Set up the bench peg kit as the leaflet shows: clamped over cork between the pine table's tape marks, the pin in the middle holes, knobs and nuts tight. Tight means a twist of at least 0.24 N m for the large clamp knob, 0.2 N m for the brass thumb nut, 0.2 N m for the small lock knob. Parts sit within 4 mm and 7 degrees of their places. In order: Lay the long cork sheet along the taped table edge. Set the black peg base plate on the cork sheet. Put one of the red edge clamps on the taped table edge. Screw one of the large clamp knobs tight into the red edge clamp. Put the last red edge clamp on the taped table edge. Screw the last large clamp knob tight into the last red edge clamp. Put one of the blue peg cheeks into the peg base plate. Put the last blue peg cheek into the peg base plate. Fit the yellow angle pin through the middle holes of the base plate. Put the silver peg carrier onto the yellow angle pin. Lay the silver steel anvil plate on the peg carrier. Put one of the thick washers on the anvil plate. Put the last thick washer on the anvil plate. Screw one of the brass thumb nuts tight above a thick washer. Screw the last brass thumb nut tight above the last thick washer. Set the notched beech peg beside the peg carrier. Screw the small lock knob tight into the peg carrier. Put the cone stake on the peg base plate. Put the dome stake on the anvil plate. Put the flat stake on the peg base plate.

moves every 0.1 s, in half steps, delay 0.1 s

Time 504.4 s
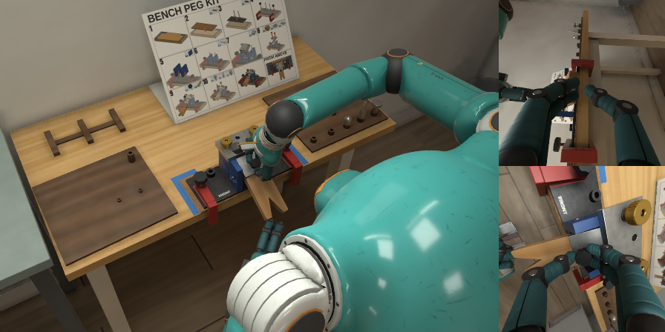C549 R509710433481593532475464590014t500484645i512515646m488516646e582657455 L520736403530501595501600498007t500512645i512489647m488488647e493710279

R502500501495520507500
R502500501497520505500
R502500501495520507500
R502500501495520507500
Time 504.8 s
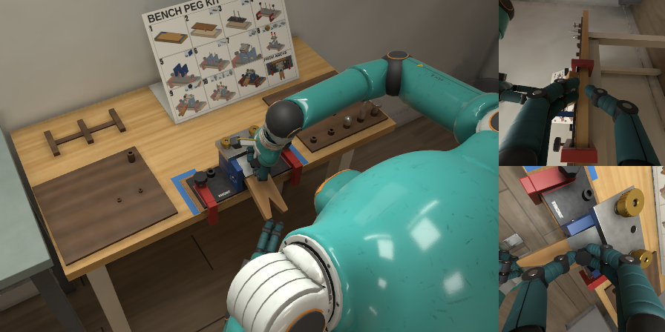C549 R508710433481593532490466594014t500484645i512515646m488516646e583659455 L520736403530501595501600498007t500512645i512489647m488488647e493710279

R502500501495522507500
R502500501497522505500 Lm500500499
R502500501495520507500 Lm500501500
R502500501495520507500 Lm500501500
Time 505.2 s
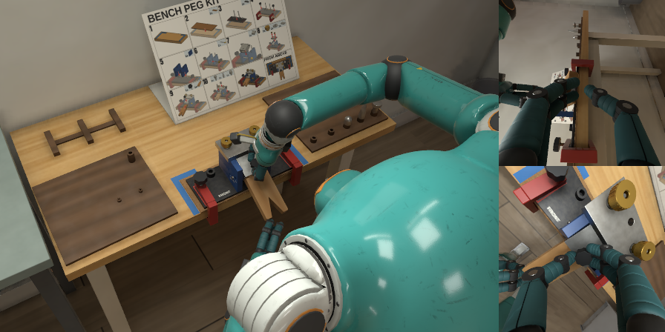C549 R508710433481593532503468595014t500484645i512515646m488516646e583661454 L520736403530501595501600498007t500512645i512489647m488488647e493710279

R502500501495522507500
R502500501495522507500
R502500501497520508500
R502500501497520508500
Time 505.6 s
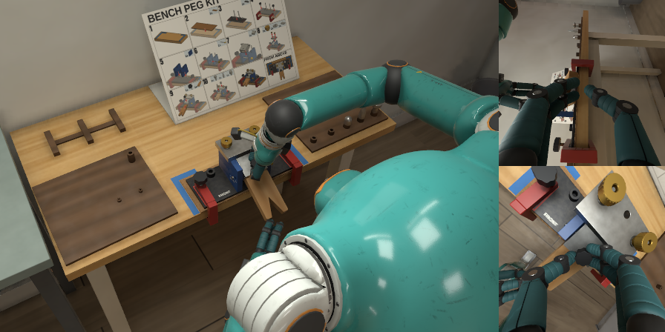C549 R508710433481593531520472594014t500484645i512515646m488516646e583663453 L520736403530501595501600498006t500512645i512489647m488489646e493710279

R502500501495522507500
R502500501495522507500
R502500501495522507500
R503500502497520505500
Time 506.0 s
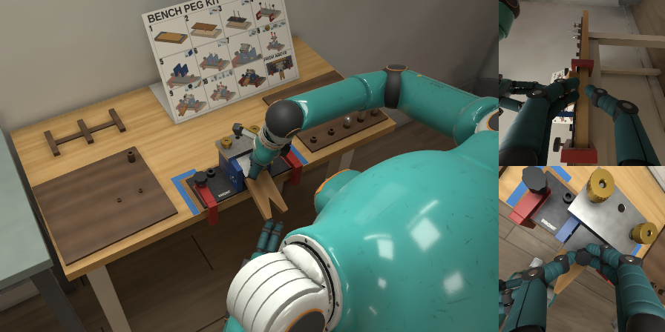C549 R508710433480593532532476592014t500484645i512514646m488516646e583666453 L520736403530501595501600498006t500512645i512489647m488489646e493710279

R503500502498514503500
hold
hold
L506504492
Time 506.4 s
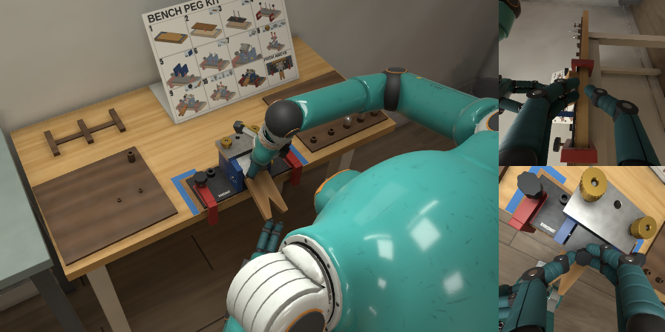C549 R508710433481593532540478589014t500484645i512514646m488516646e583667452 L520736403530501595501600498006t500512645i512489647m488489646e493710279

L510508485
L508506489
hold
hold
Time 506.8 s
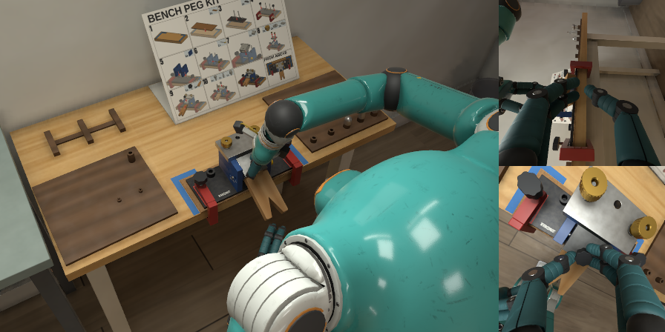C549 R508710433481593532540478589014t500484645i512514646m488516646e583667452 L521737401530501595501600498006t500512645i512489647m488489646e495710277

R500500500500500500500
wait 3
Rt500526486i500480491m500478490
Rt500511496i500492497m500490497
Rt500499500i500501500m500501500
Rt500498500i500502500m500502500
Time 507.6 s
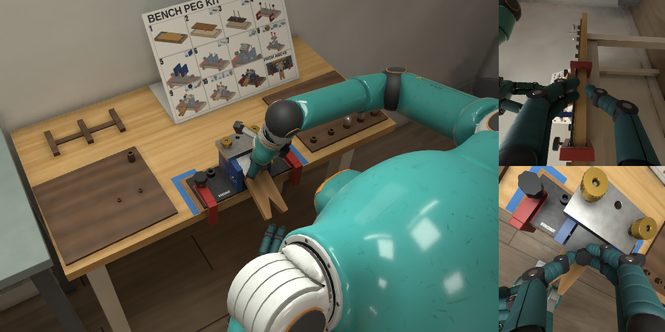C549 R508710433480593532539478589014t500484645i512515646m488516646e583667452 L521737401530501595501600498006t500512645i512489647m488489646e495710277

Rt500497500i500503500m500503500
Rt500497500i500504500m500503500
Rt500496500i500505500m500505500
Ri500505500m500506500
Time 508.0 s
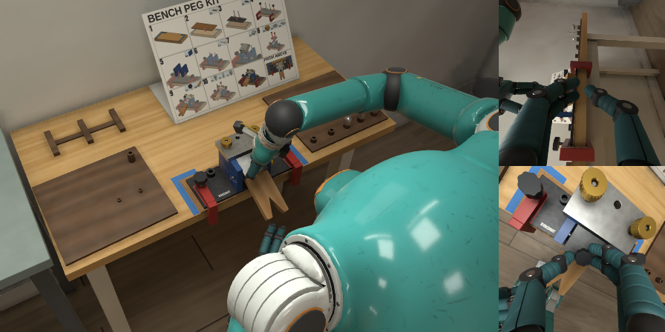C549 R508710433481593532540478589021t500480645i512518646m488518646e583667452 L521737401530501595501600498006t500512645i512489647m488489646e495710277

Ri500503500m500506500
Rt500499500m500506501
Rt500499500m500506501
Rm500506501
Rm500507501
Rm500507502
hold
R503500502m500507502 L500500500
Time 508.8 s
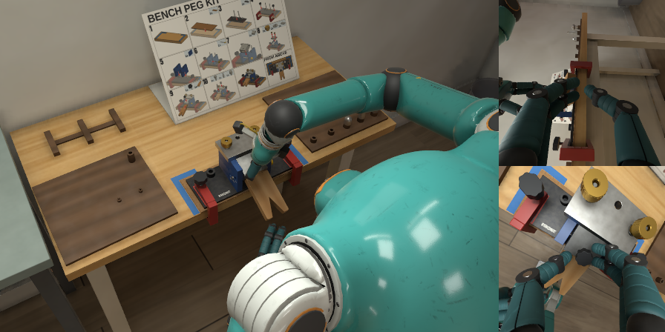C549 R508709432481593532540478589028t500476645i512522646m488522646e583667452 L521737401530501595501600498006t500512645i512489647m488489646e495710277

R509484504500502500500 L484494491
R518464506t500499500i500502500m500508502 L462486478
R535460520497500498500 L437478465500502500500
R551470536496494495500t500499500i500501500m500502500e552466530 L418472457
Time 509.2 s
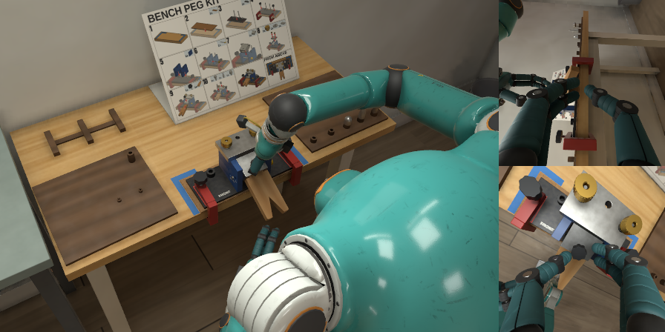C549 R511704433481593532541478589032t500476645i512523646m488528648e584666453 L515735398530501595501600498006t500512645i512489647m488489646e492708275

R566478552494490491500m500496499e577446537 L407468451502502501500
R580478564493488490500m500495499e595448533 L401466447
R587478571493488490500e606460524 L401466447502502501500
R593484573493486490500e611468513 L407468448
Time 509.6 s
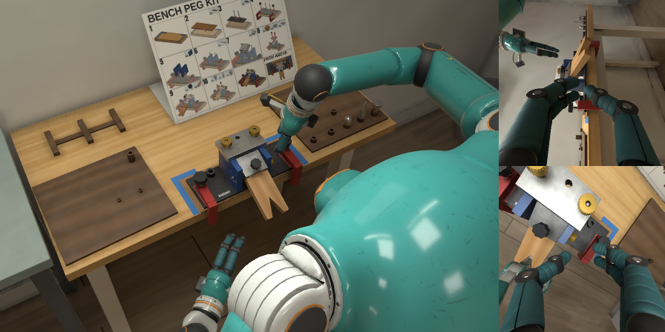C549 R526699446485595526533480592032t500475645i512524647m488526647e600656460 L495728387532501595500600499006t500512645i512489647m488489646e480697266

R592488575493486490500e608468503 L424472458503500500500
R592494575493488490500 L442480468503500500500
R592502575491488489500 L466490483
R592506575493486490500 L486496495
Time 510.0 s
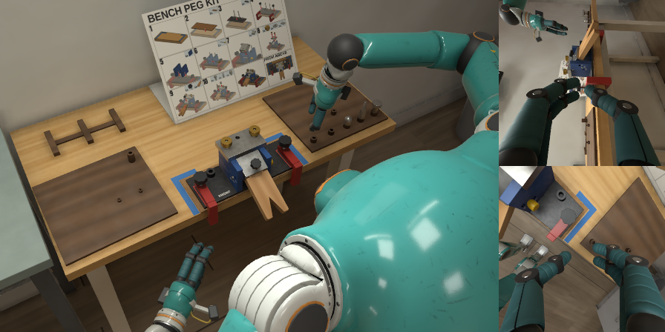C549 R546697462489597520522483596032t500475645i512524647m488525647e624650461 L479723378532501595500600500006t500512645i512489647m488489646e473687260

R592512575491486491500
R591520572491486491500
R590524574491486491500
R585526570491486491500
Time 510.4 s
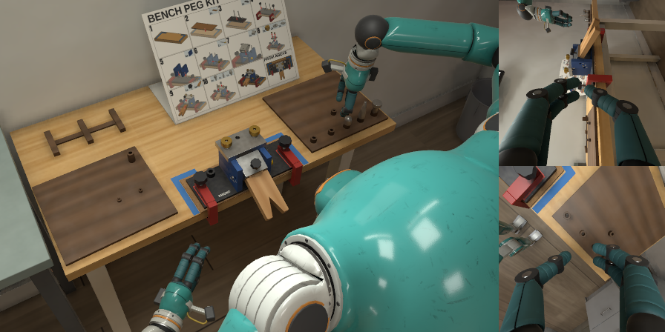C549 R567701478494599512510488599032t500475645i512524647m488525647e642645456 L479722378532500595500600500006t500512645i512489647m488489646e473686260

R576528562493488493500
R565528551493488493500
R546536535495490494500
R525544520496494495500
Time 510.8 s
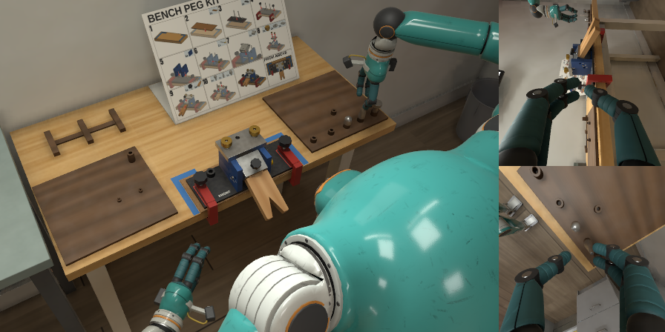C549 R582707491499600506501494600032t500475645i512524647m488525647e649643453 L479722378532500595500600500006t500512645i512489647m488489646e473686260

R511534508500496497500
hold
R500500500500500500500
hold
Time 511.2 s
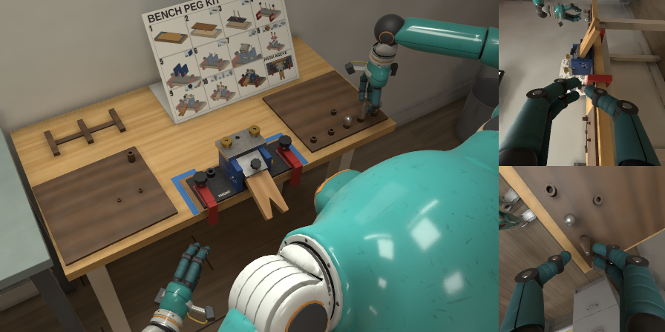C549 R584712492500600505498495600032t500475645i512524647m488525647e649645453 L479722378532500595500600500006t500512645i512489647m488489646e473686260

hold
R497516505
R494534508500498500500
R495540507
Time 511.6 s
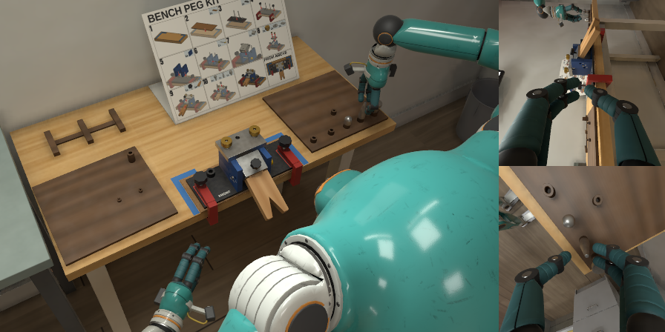C549 R584715493500600504498496600032t500475645i512524647m488525647e649646453 L479722378532500595500600500006t500512645i512489647m488489646e473686260

R499534504
R500526503
R500518500
R500510500
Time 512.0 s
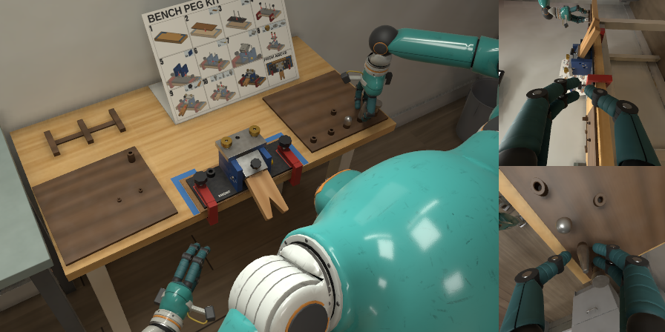C549 R584721494500600504498496600032t500475645i512524647m488525647e647650453 L479722378532500595500600500006t500512645i512489647m488489646e473686260

hold
hold
Rt500504500i500496500m500495500
Rt500505500i500495500m500494500
Rt500505500m500494500
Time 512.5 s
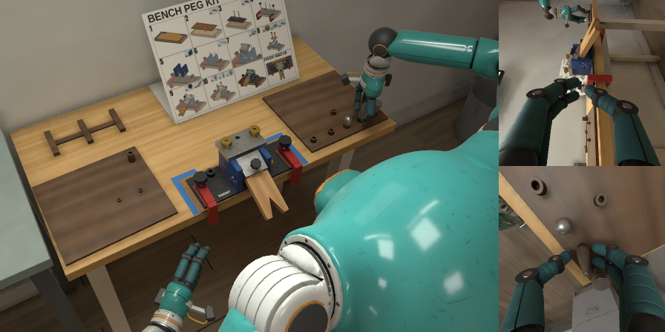C549 R583722494500600504498496600028t500477645i512522647m488523647e647651453 L479722378532500595500600500006t500512645i512489647m488489646e473686260

Rt500505500i500495500m500494500
Rt500505500i500495500m500494500
Rt500505500i500495500m500494500
Rt500505500i500495500m500494499
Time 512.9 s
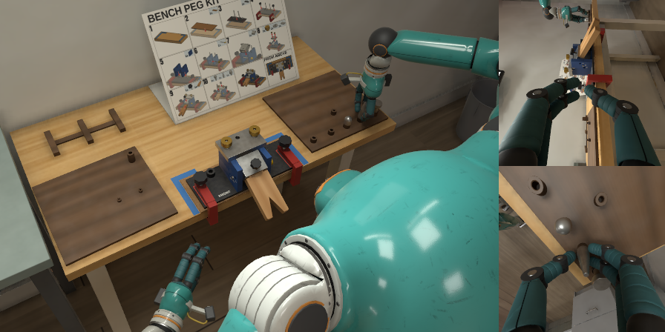C549 R583722494500600504498496600016t500483645i512517647m488516647e647651453 L479722378532500595500600500006t500512645i512489647m488489646e473686260

Rt500505500i500495500m500494499
Rt500501500i500499500m500498500
Rt500505497i500496498m500495498
Rt500511495i500492496m500492496
Rt500514493i500489495m500489495
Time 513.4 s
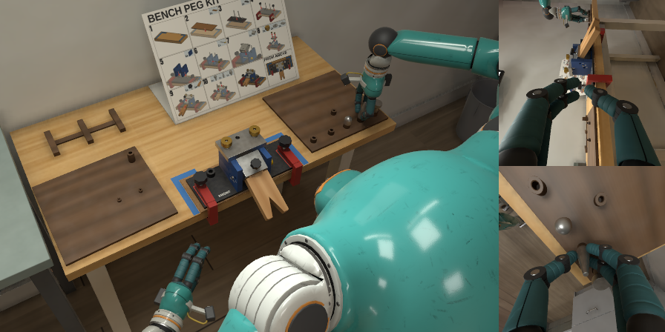C549 R584722494500600504498496600010t500486645i512514647m488512647e647651453 L479722378532500595500600500006t500512645i512489647m488489646e473686260

Rt500513494i500490496
R500496500t500513494
R498474499
R491452496
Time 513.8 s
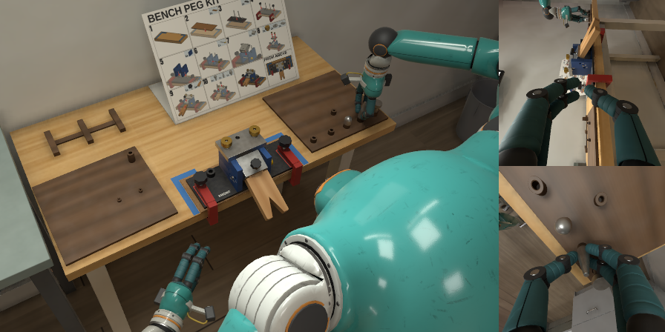C549 R584722494500600504498496600008t500487645i512513646m488511646e647651453 L479722378532500595500600500006t500512645i512489647m488489646e473686260

R468450487500496500500
R440460477500492500500
R416466470500488500500 L500500500
R402468462500484500500
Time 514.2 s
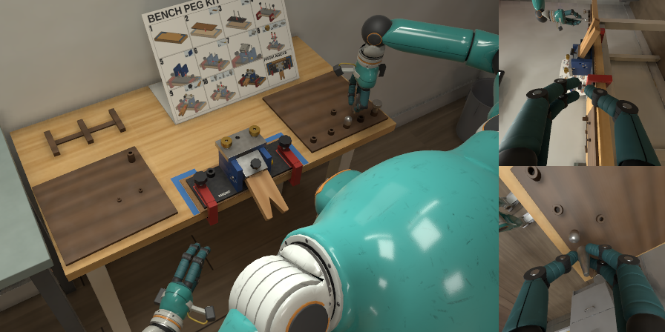C549 R574712490500600505493495600008t500487645i512513646m488511646e644648455 L479722378532500595500600500006t500512645i512489647m488489646e473686260

R394468459500484500500
R389468456500484500500
R388468457500482500500e406498519
R388466457499482502500
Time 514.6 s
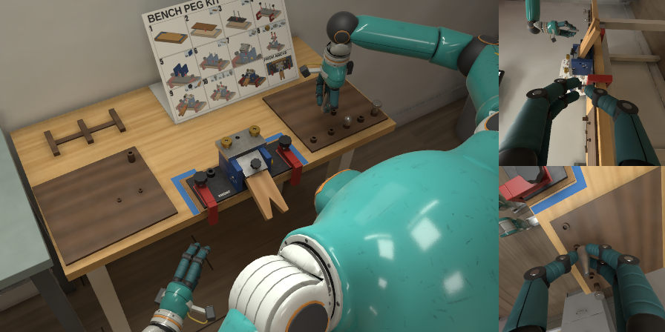C549 R554705482499600505483495598008t500487645i512513646m488511646e627651460 L479722378532500595500600500006t500512645i512489647m488489646e473686260

R386466456499484502500
R389468456500484500500
R389466456500484500500
R389466456500484500500
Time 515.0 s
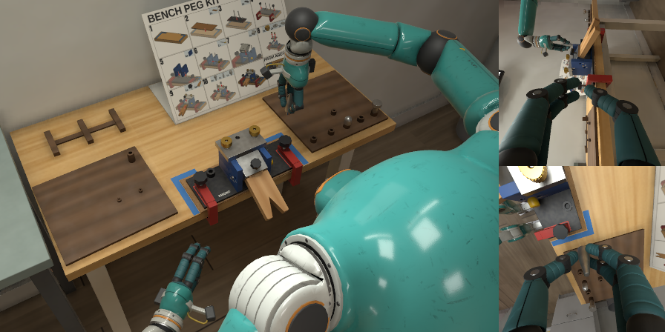C549 R526697471498600504468496595008t500487645i512513646m488511646e604650462 L479722378532500595500600500006t500512645i512489647m488489646e473686260

R389466456502482501500
R391468457502482501500
R397470459500484500500e401468464
R407474458500484500500e410468461
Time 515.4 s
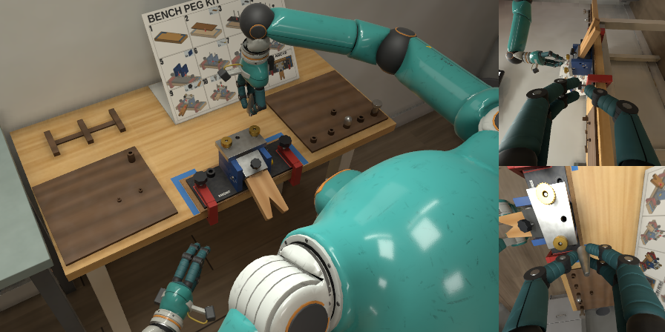C549 R502690461498600504456496590008t500487645i512513646m488511646e580646457 L479722378532500595500600500006t500512645i512489647m488489646e473686260

R420478461502484501500e424474458
R431484459500484503500e436482459
R443494445500486503500e448490463
R455512432502488501500e460506469
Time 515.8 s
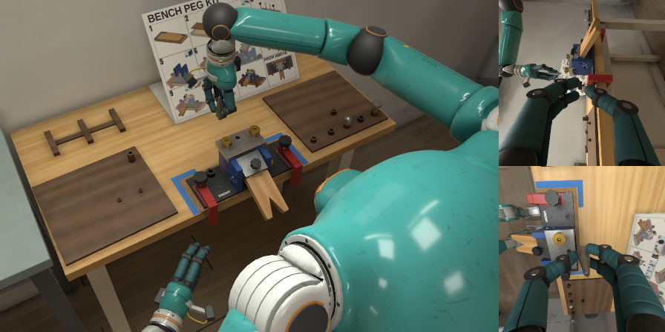C549 R487686454498600504447496585008t500487645i512513646m488511646e562640448 L479722378532500595500600500006t500512645i512489647m488489646e473686260

R477542439502492501500e480526483
R496572458500494500500e499544494
R503596478e507554497
R503602492
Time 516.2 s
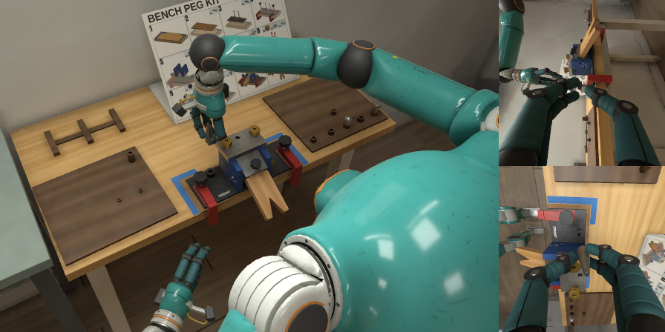C549 R481698440497600504441495581008t500487645i512513646m488511646e557645443 L479722378532500595500600500006t500512645i512489647m488489646e473686260

R501586498
R500564500
R500536500
hold
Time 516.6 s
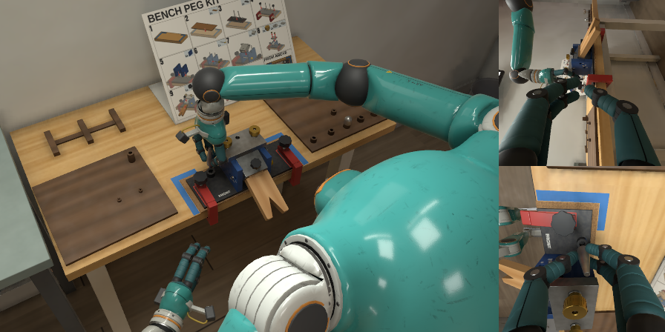C549 R482715440497600504441495581008t500487645i512513646m488511646e558655441 L479722378532500595500600500006t500512645i512489647m488489646e473686260

hold
hold
R503502500
R503506500502500501500
R500508500
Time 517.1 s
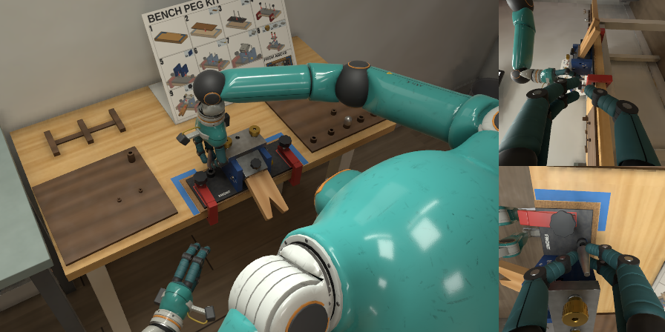C549 R482716440497600504441495581008t500487645i512513646m488511646e558656441 L479722378532500595500600500006t500512645i512489647m488489646e473686260

R500508500
R500510500
R500510500
R500508500
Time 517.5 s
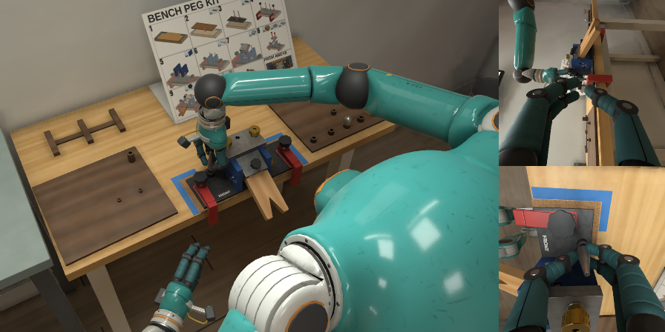C549 R482718440497600504441494581008t500487645i512513646m488511646e559657441 L479722378532500595500600500006t500512645i512489647m488489646e473686260

R500508500
R500500500t500512495i500489496m500492497
hold
hold
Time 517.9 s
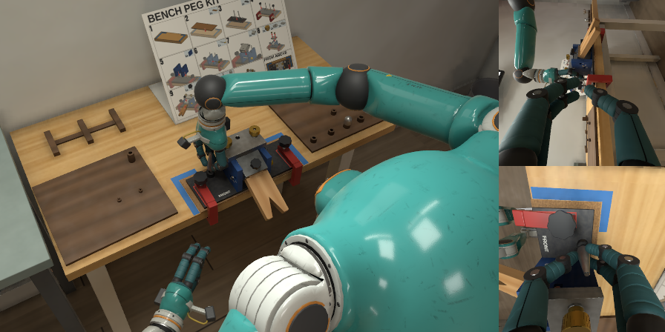C549 R482718440497600505441494581008t500487644i512513646m488511646e559657441 L479722378532500595500600500006t500512645i512489647m488489646e473686260

hold
hold
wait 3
R500502500
R500504500
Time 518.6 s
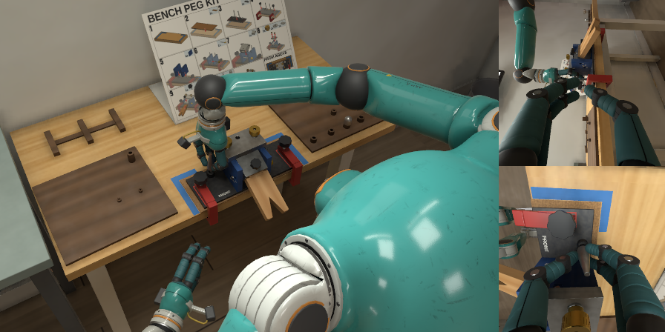C549 R482718440497600505441494581008t500487645i512513646m488511646e559657441 L479722378532500595500600500006t500512645i512489647m488489646e473686260

hold
R500504500
R500506500
hold
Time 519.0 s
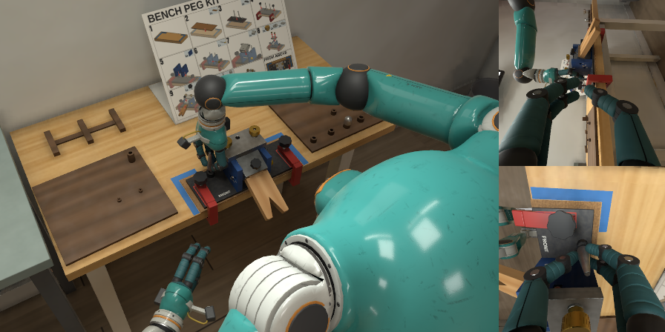C549 R482718440497600505441494581008t500487645i512513646m488511646e559657441 L479722378532500595500600500006t500512645i512489647m488489646e473686260

hold
hold
hold
hold
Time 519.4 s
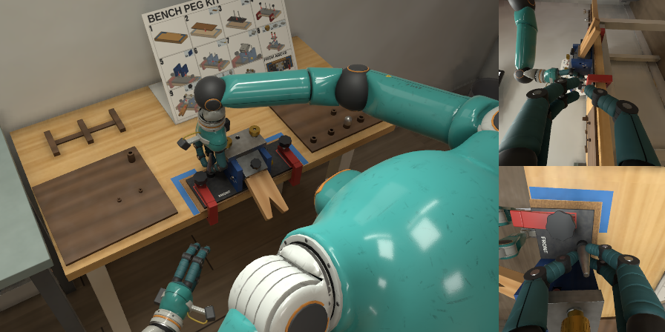C549 R482719440497600505441494581008t500487645i512513646m488511646e559658441 L479722378532500595500600500006t500512645i512489647m488489646e473686260

R502502501
R502504501
R501506498
R501506498
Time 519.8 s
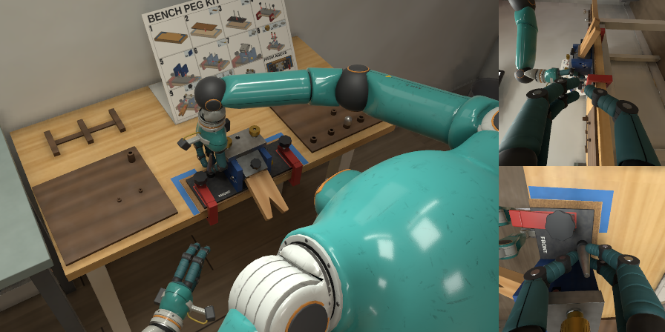C549 R482720440496600505441494581008t500487645i512513646m488511646e559658441 L479722378532500595500600500006t500512645i512489647m488489646e473686260

R500506500
R500506500
R503504500
R503504500
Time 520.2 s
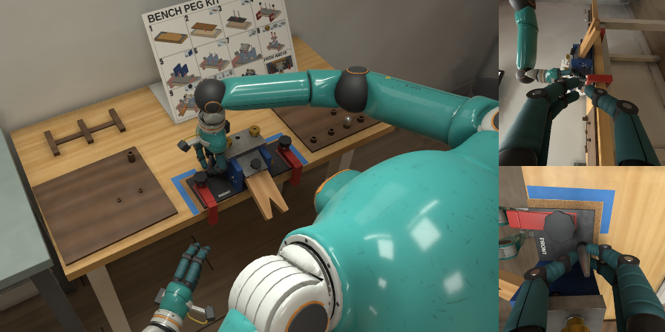C549 R482721440497600505441494581008t500487645i512513646m488511646e559658440 L479722378532500595500600500006t500512645i512489647m488489646e473686260

R502506501
hold
hold
R503504500
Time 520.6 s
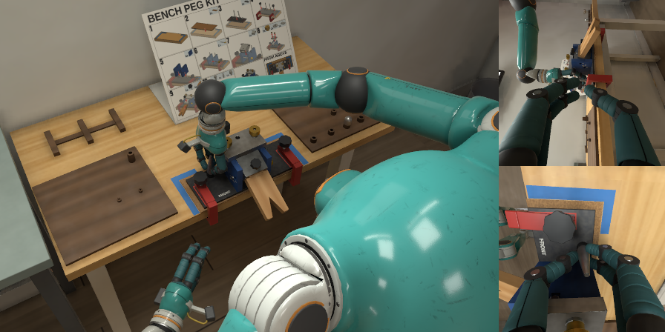C549 R482721440496600505441494581008t500487645i512513646m488511646e559659440 L479722378532500595500600500006t500512645i512489647m488489646e473686260

hold
R502504501
R502506501
hold
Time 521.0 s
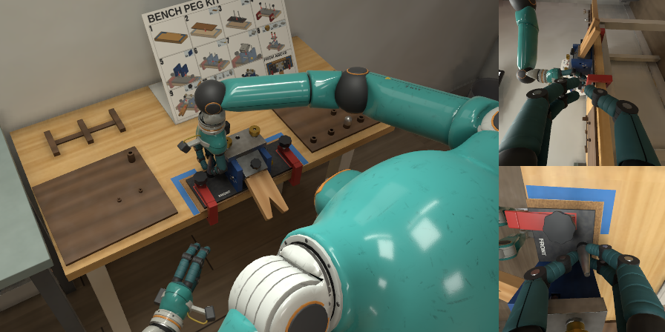C549 R482721440496600505441494581008t500487645i512513646m488511646e559659440 L479722378532500595500600500006t500512645i512489647m488489646e473686260

hold
R500506500
hold
R502502501
R503500500
Ri500488495
hold
R500498500
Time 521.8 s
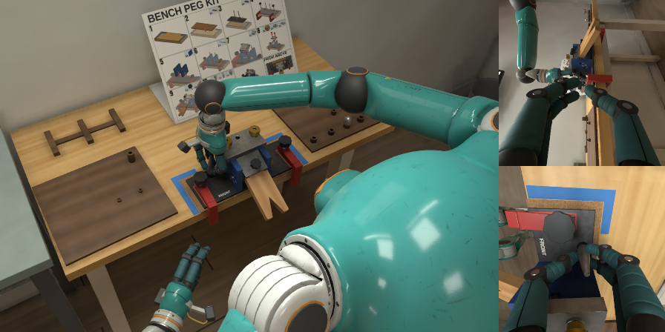C549 R482721440496600505441494581008t500487645i512513646m488511646e559659440 L479722378532500595500600500006t500512645i512489647m488489646e473686260

R500500500
R500502500
R500504500
R500506500
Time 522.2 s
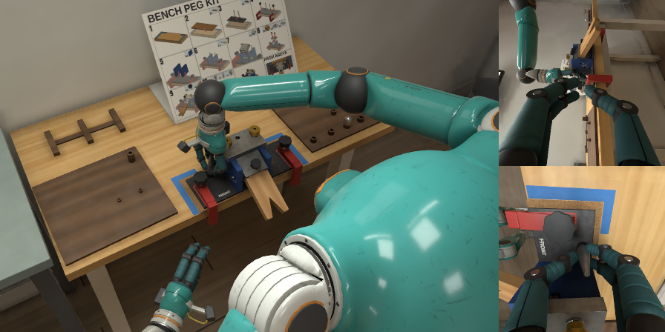C549 R482721440497600505441494581008t500487645i512513646m488511646e558659440 L479722378532500595500600500006t500512645i512489647m488489646e473686260

R501506498
hold
R499504502
R499502502
hold
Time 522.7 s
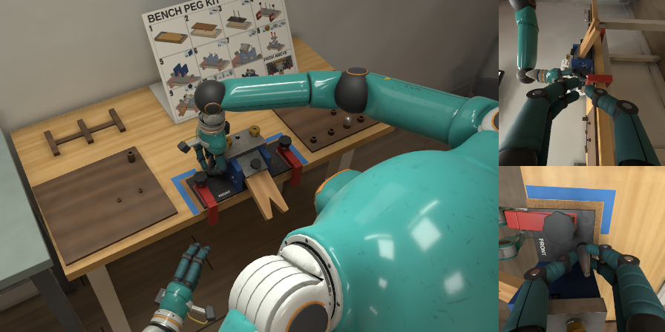C549 R482721440497600505441494581008t500487645i512513646m488511646e558659440 L479722378532500595500600500006t500512645i512489647m488489646e473686260

R502500501
R502498504
hold
R503496500
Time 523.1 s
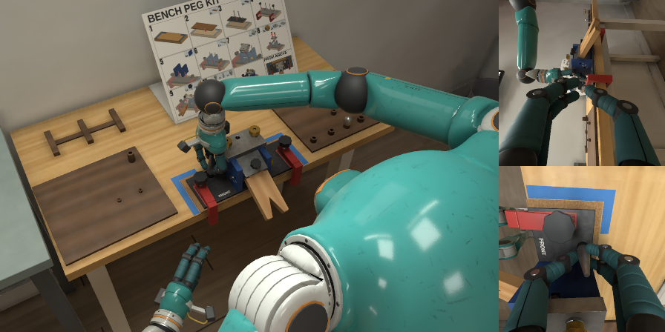C549 R482721440497600505441494581008t500487645i512513646m488511646e558659440 L479722378532500595500600500006t500512645i512489647m488489646e473686260

R503498500
R503504500
R503506500
R502506501
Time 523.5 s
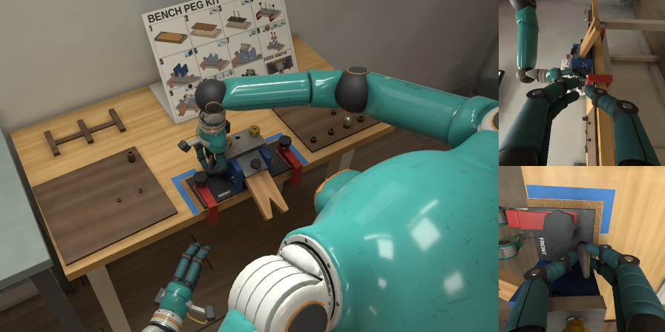C549 R482721440496600505441494581008t500487645i512513646m488511646e559659441 L479722378532500595500600500006t500512645i512489647m488489646e473686260

R502508501
R500508500
hold
R502508501
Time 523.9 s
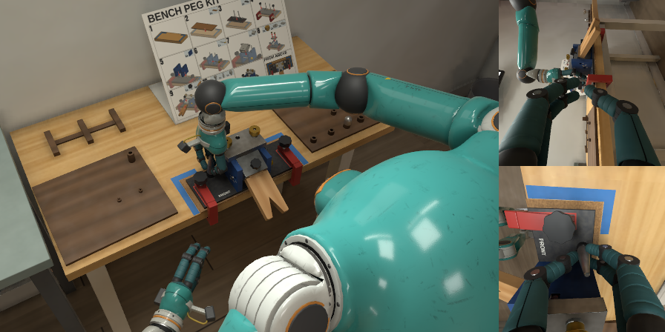C549 R482721440496600505441494581008t500487645i512513646m488511646e559659440 L479722378532500595500600500006t500512645i512489647m488489646e473686260

R502506501
R504504498
R506502499
hold
R502500497
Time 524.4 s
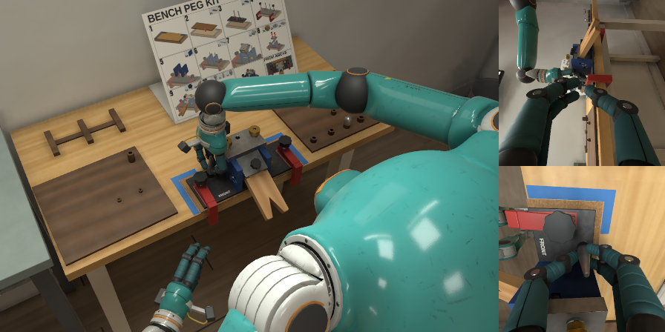C549 R482721440496600505441494581008t500487645i512513646m488511646e559659441 L479722378532500595500600500006t500512645i512489647m488489646e473686260

hold
R500504497
hold
R501504498
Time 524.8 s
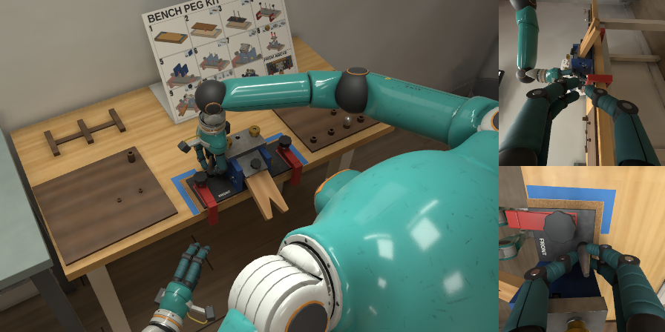C549 R482721440496600505441494581008t500487645i512513646m488511646e559659440 L479722378532500595500600500006t500512645i512489647m488489646e473686260

R501506498500500500500
R501504496
R499502494
hold
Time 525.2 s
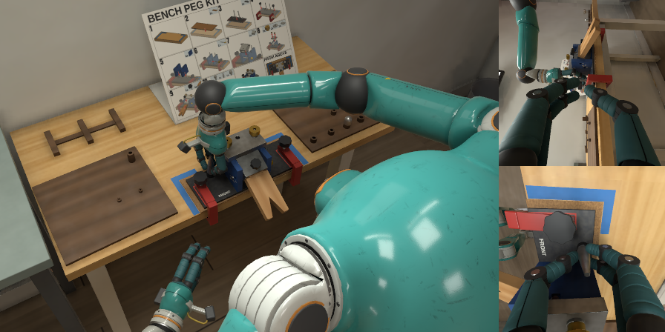C549 R482721440496600505441494581008t500488645i512513646m488511646e559659440 L479722378532500595500600500006t500512645i512489647m488489646e473686260

R498500496
hold
hold
R498502496
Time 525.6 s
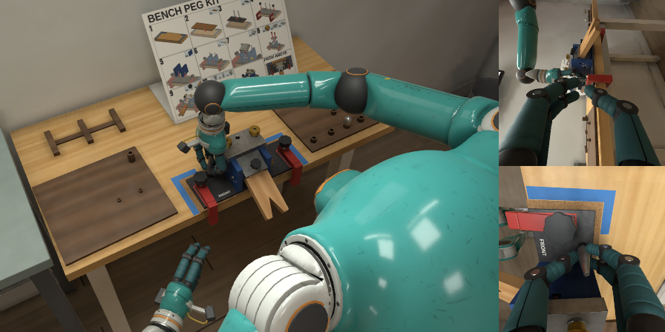C549 R482721440497600505441494581008t500487645i512513646m488511646e558659440 L479722378532500595500600500006t500512645i512489647m488489646e473686260

R498504496
R498504499
R498506499
R498504496
R495502497
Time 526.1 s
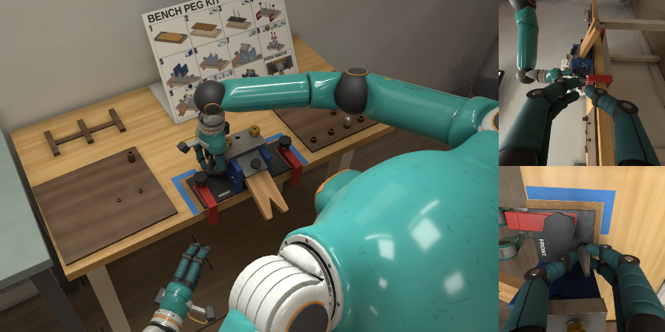C549 R481721440496600505441494581008t500487645i512513646m488511646e558659440 L479722378532500595500600500006t500512645i512489647m488489646e473686260

R496502499
R498502499
R500504500m500493498
hold
